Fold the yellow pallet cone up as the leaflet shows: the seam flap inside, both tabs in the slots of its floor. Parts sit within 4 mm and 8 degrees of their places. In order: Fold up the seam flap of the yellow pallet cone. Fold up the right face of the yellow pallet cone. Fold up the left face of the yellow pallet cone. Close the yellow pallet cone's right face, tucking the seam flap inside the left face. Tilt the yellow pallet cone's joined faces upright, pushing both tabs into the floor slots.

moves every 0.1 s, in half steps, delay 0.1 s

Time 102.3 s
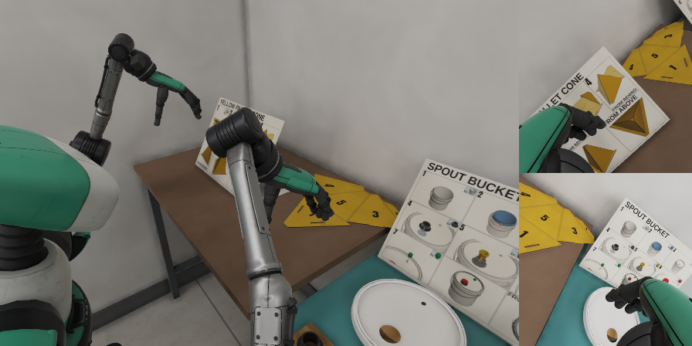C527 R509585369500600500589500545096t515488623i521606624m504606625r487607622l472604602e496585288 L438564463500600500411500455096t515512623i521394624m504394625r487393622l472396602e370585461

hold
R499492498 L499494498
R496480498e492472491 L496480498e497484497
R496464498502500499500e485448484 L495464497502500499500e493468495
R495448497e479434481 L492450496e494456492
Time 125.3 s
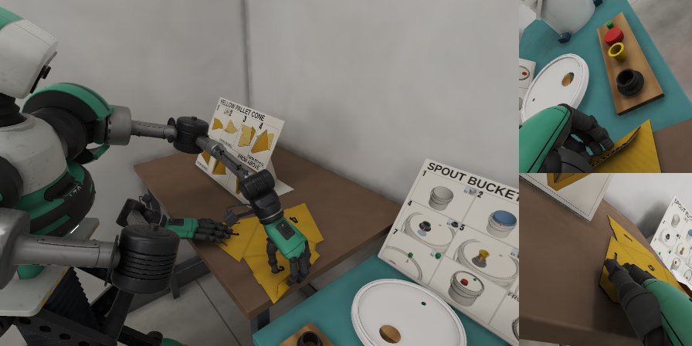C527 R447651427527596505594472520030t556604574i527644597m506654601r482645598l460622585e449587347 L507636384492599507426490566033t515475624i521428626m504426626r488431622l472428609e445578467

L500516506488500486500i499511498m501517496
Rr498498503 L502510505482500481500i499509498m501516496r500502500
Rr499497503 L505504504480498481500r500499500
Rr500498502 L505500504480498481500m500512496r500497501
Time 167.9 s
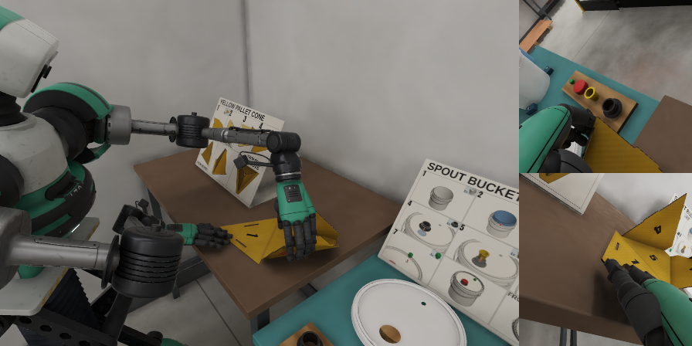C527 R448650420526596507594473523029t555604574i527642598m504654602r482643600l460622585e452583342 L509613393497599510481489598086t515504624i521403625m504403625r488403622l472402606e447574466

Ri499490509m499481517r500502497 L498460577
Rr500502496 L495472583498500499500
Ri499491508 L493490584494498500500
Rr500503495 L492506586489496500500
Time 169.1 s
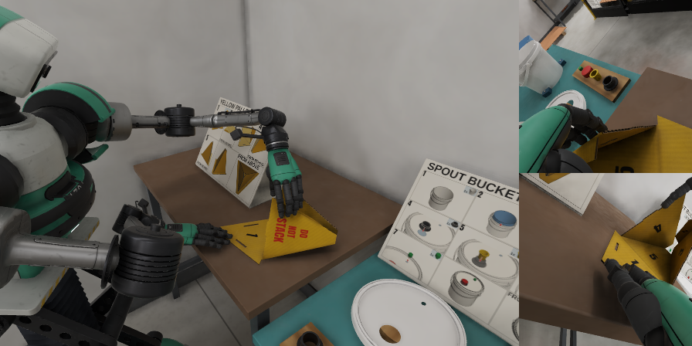C527 R447650421526596507594473522029t555604574i527642598m504653602r483644600l460622585e452583342 L506611422500600501478499598086t515504624i521403625m504403625r487401622l472402606e433574485

L505518530497514497500
Rm500480517r500500499 L510530548494526493500
Ri500494507r500502498 L525528539493534495500
Rr500502497 L539518515494538498500e541496454
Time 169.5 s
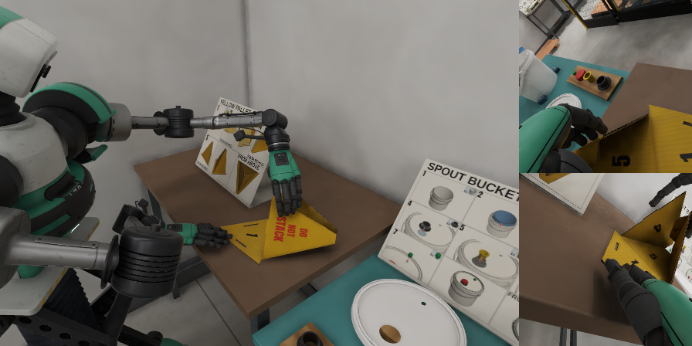C527 R447650421526596507594473522029t555604574i526643598m504653602r483644600l460622585e452583342 L510615429503600497497503600086t515504624i521403625m504402625r487403622l472402606e433576485

Ri500494506 L544510493498540499500
Ri500494506m500480518r500502497 L545508486503540499500r500499500
Rr500502498 L544506484504540500500
Rr499502497 L539504486504536500500
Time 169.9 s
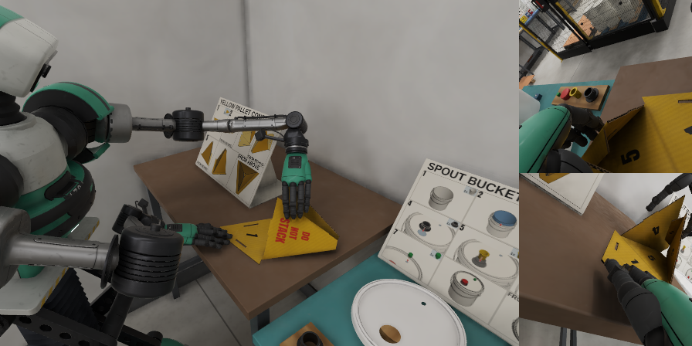C527 R447650420526596507594473522029t555604574i527643598m504654601r483644599l460622585e452583342 L518616426502600497526503597086t515504624i521402625m504403625r487402622l472402606e446572469

Ri500494506r499502497 L524502490503522499500
Ri500494505r499503496
Rr500501498
Ri500495505r500501498
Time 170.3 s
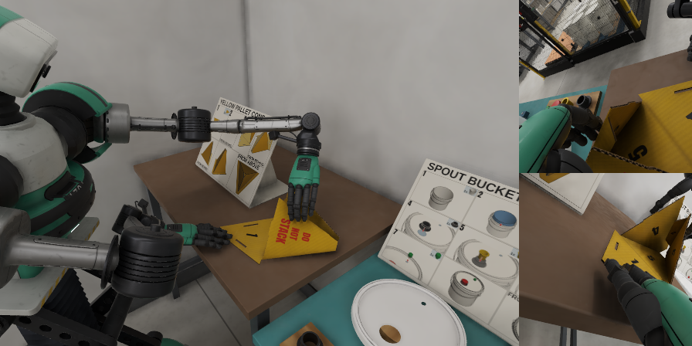C527 R447651420526596507594474522029t555604574i527643597m504654601r482644599l460622585e452583342 L520616425503600497532502595087t515504624i521402625m504403625r487402622l472402606e450570461

Ri500494506m500479518r500500499 Li500502501
Ri500494507r500502497
Ri500494506 L501502503i500503501
Ri500495506m500479518
Ri500496505r500502496
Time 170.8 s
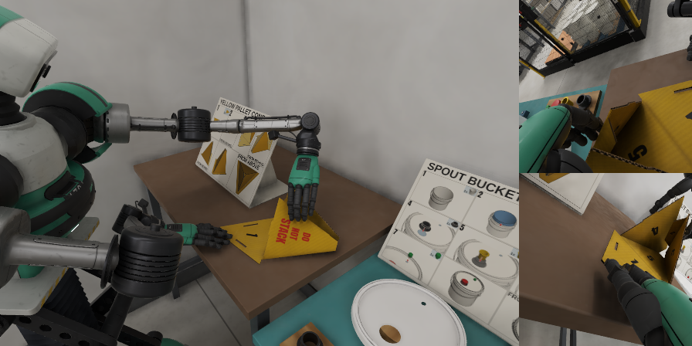C527 R447650420526596507594473522029t555604574i527643598m504654602r483643600l460622585e452583342 L520616425503600497532502595086t515504624i521403626m504403625r487402622l472402606e450570462

Rr500502495
Ri500496504 Li500502500
Rr500502497 Li500501500m500501500r500501500l500498499
Ri500496504m499478519r500501500 L504502500501500503500t500494500i500499500m500507500r500506500l500503501
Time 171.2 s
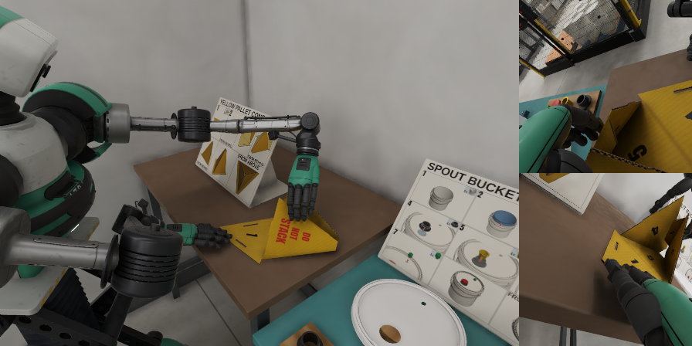C527 R447651420526596507594473522029t555604574i527643598m504654601r483645596l460622585e452583342 L520616425503600497532502595086t515504624i521403626m504403625r487402622l472402605e449570462

L507504494504498506500t500488500i500498500m500512500r500512500l501508503
L509506489505498509500t500489500i500499500m500512500r500512500l501506503
Rr500499501 L512508488507498509500t500489500m500499500r500512500l500507502
L508506491t500489500r500512500l500510501
